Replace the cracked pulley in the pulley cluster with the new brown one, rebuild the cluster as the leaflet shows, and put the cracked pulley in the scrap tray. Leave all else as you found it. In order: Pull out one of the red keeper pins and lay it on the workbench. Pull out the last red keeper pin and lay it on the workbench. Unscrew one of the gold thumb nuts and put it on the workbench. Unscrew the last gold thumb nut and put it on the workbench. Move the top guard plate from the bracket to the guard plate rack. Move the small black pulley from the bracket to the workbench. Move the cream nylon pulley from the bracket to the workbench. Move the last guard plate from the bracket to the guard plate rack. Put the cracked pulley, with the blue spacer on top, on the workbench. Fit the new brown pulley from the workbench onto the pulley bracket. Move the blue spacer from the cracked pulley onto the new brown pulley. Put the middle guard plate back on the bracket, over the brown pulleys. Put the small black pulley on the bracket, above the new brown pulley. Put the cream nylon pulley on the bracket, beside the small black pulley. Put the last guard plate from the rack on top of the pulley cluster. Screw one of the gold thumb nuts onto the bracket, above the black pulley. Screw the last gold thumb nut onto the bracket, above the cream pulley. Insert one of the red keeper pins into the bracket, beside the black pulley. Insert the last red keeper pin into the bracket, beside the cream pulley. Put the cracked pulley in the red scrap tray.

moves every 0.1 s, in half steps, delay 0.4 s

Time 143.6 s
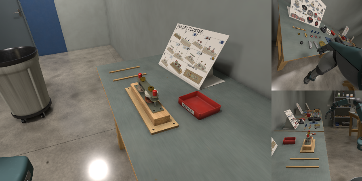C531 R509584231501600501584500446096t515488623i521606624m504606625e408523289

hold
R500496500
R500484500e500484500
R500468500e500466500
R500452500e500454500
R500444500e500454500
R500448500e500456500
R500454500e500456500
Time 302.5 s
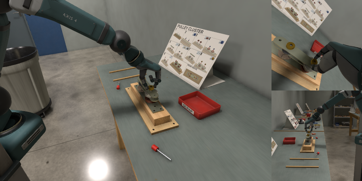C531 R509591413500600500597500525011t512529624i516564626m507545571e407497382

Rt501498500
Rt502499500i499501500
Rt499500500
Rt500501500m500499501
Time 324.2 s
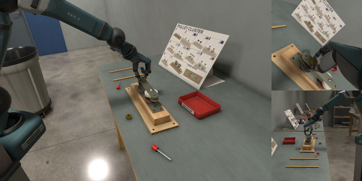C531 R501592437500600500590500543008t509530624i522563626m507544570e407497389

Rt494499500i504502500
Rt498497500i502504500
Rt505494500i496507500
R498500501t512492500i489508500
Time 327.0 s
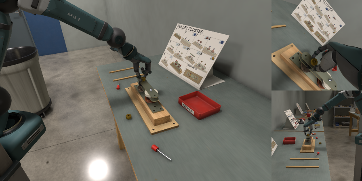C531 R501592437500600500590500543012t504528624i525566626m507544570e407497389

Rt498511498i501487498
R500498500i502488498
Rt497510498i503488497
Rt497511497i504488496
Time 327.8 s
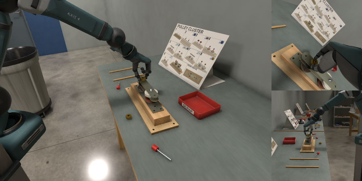C531 R501592437500600500590500543010t512529624i517564626m507544570e407497389

Rt501514498i500487496
Rt496503500i503498500
Rt495500500i504501500
Rt495498500i504503500
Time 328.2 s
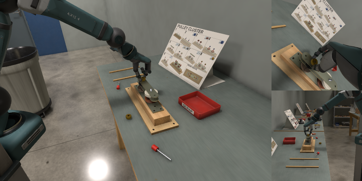C531 R501592437500600500590500543006t505532624i525561626m507544570e407497389

Rt499496500i500504500
Rt506493500i494507500
Rt513492500i488508500
Rt515493500i486506500
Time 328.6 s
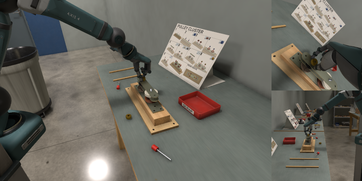C531 R501592437500600500590500543003t499533624i530559625m507544570e407497389

Rt511498499i490501499
Rt506506499i496493499
Rt502512498i500488498
Rt501513498i501487498
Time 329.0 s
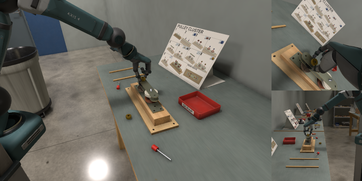C531 R501592437500600500590500543014t507526624i523567625m507544570e407497389

Rt498510498
Rt497510498i503488497
Rt496511497i504488496
Rt496512497i505488496
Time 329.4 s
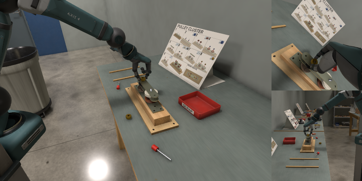C531 R501592437500600500590500543010t515529624i515565625m507544570e407497389

Rt496513497i504487496
Rt498514498i504487497
Rt499514498i503487497
Rt500514498i501487497
R502502499i499488497
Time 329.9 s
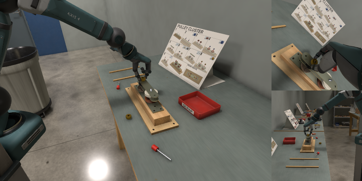C531 R501592437500600500590500543009t509530624i520563625m507544570e407497389

Rt496501500i503500500
Rt495498500i504502500
Rt497496500i503504500
R498500501t503493500i497506500
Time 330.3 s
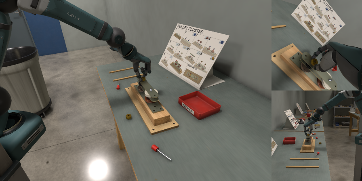C531 R501592437500600500590500543002t503534624i527559625m507544570e407497389

Rt510492500i490508500
Rt515493500i486507500
Rt512497500i488503500
Rt507503499i493496499
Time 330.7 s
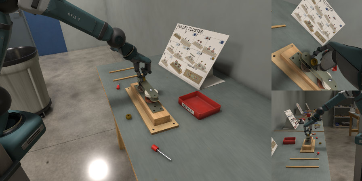C531 R502592437500600500590500543004t498533624i531560625m507544570e407497389

Rt503510498i498490498
Rt502513497i501487497
R500500500t499511498i502487497
Rt498510498i503488497
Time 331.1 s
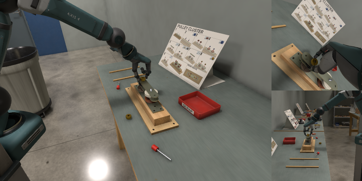C531 R501592437500600500590500543016t512525624i518568626m507544570e407497389

Rt497510498i504488497
R500500500t497511498i505488497
Rt497512498i505487497
Rt497513498i504487497
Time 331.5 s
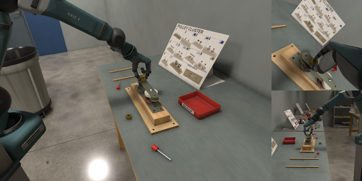C531 R501592437500600500590500543010t514529623i515565625m507544570e407497389

Rt498514498i502487497
Rt500514498i501487496
Ri499487496
Rt497502500i503498500
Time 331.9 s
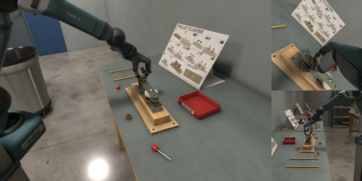C531 R501592437500600500590500543008t509530624i521563625m507544570e407497389

Rt495498500i504502500
Ri504503500
Rt500495500i499505500
Rt508493500i493507500
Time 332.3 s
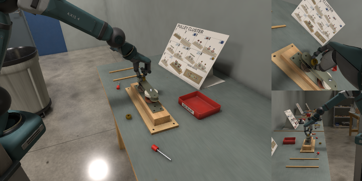C531 R501592437500600500590500543002t502534624i527559625m507544570e407497389

Rt514492500i487507500
Rt514494500i487505500
Rt509500499i491499499
Rt505507499i497492499
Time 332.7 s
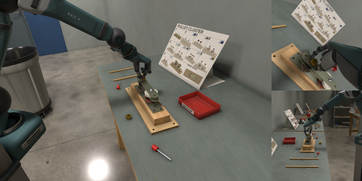C531 R501592437500600500590500543006t498532624i531562625m507544570e407497389

Rt502512498i500487498
Rt499512498i502487498
Ri502488497
Rt497511498i503488497
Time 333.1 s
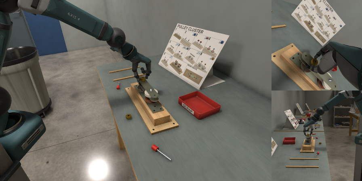C531 R501592437500600500590500543016t514525624i516568625m507544570e407497389

Rt497511497i504488496
Rt496512497i504488496
Rt496513497i504487496
Rt497514498i503487497
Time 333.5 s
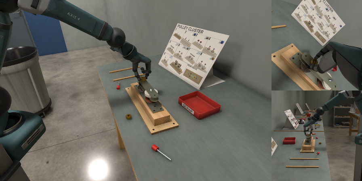C531 R501592437500600500590500543010t514529624i516564626m507544570e407497389

R501500497t498515498i502486497
hold
Rt496503500i503497500
Rt496500500i504500500
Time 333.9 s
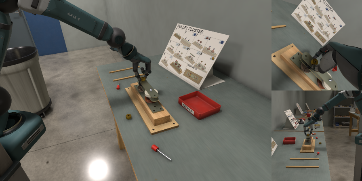C531 R501592437500600500590500543008t509530624i522563625m507544570e407497389

Rt495498500i505502500
Rt498496500i501503499
R499500503t504493500i495506500
Rt512492500i489508500
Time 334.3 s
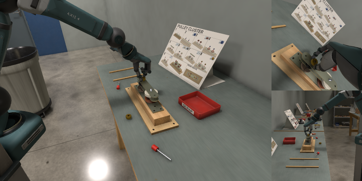C531 R501592437500600500590500543003t502534624i528560626m507544570e407497389

Rt515493500i486506500
Rt511498499i489502499
Rt506505499i495495499
Rt502511498i499489498
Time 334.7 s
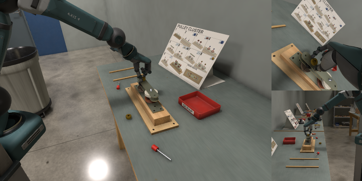C531 R501592437500600500590500543008t500530624i530563625m507544570e407497389

Rt502513498i501487498
Rt499511498
Rt498511498i503489497
Rt498511497
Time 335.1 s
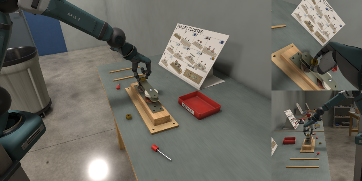C531 R501592437500600500590500543014t514526624i516567625m507544570e407497389

Rt497512497i504488496
Rt497513497i505488496
Rt497514498i505487497
Rt497515498i503487497
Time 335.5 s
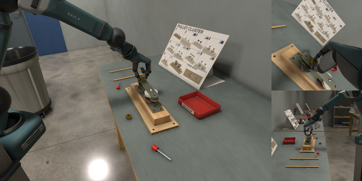C531 R501592437500600500590500543010t513529624i516564625m507544570e407497389

Rt499515498i501487497
Ri499487497
R502500499t496502500i503499500
Rt495499500i505502500
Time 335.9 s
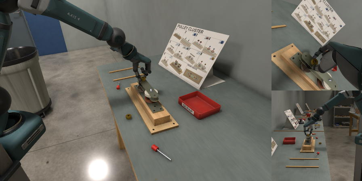C531 R501592437500600500590500543006t505531624i525561625m507544570e407497389

R502502499t496497500i503504500
Rt502495500i499506500
Rt509492500i491508500
Rt514492500i486507500
